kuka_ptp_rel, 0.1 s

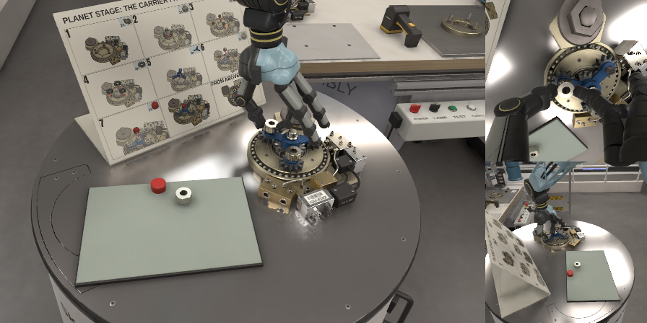R joints -58 51 -19 73 6 55 72, 658 581 74, 15 -8 -99, 86 -48 17, 23, tips 0 -25 175, 30 106 171, 0 21 177, -30 104 172. Torso joints 625. Base. Camera 508 -99 584, 10 73 -67, 99 -8 7

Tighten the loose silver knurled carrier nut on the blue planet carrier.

PTP_REL {A1 -0.69, A2 1.30, A3 -2.02, A4 -1.90, A5 2.04, A6 2.76, A7 8.67}
GRIP(8.1)
SET_middle({middle_x 0.0, middle_y 0.9, middle_z 0.6})
